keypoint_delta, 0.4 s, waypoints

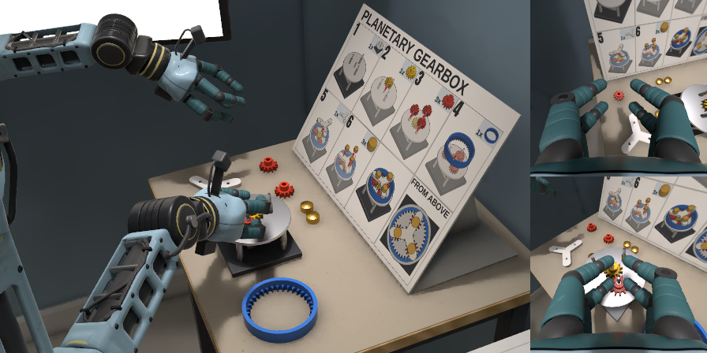R -70 666 818, 41 53 74, 87 0 -49, 10, tips 19 -13 131, 19 13 131, -19 14 131, -19 -14 131. L -101 613 1050, 79 61 9, 11 0 -99, 30, tips 19 23 131, 19 -23 131, -19 -23 131, -19 23 131. Base. Camera 763, -4 59 80, 100 7 0

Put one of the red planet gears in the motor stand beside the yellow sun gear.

R501489500486501508514501493t500492500i500507500m500503498r500497498 L534534503495507505494508496t500501499i500500500m500500500r500500500 B500500500
